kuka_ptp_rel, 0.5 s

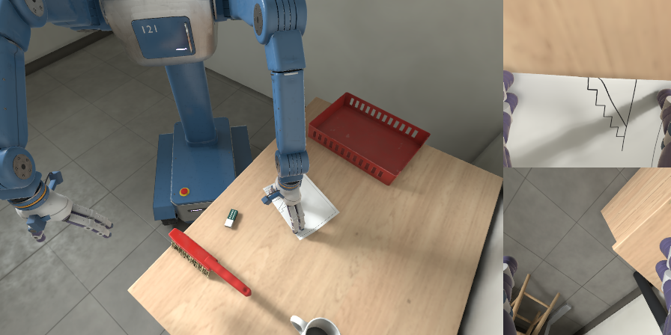R joints 123 0 64 0 -57 -90, 670 -225 198, 2 0 -100, 0 100 0, 126, tips 0 -75 146, 12 74 147, -12 74 147. L joints 112 10 81 -7 -29 19, 579 296 16, 1 0 -100, -92 -38 0, 126, tips 0 75 145, 12 -74 146, -12 -74 147. Torso joints 590. Camera 997 153 799, -60 6 -80, 13 99 -2

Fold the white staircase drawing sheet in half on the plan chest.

L: PTP_REL {A1 2.79, A2 0.56, A3 1.92, A4 -1.20, A5 -0.87, A6 0.65}
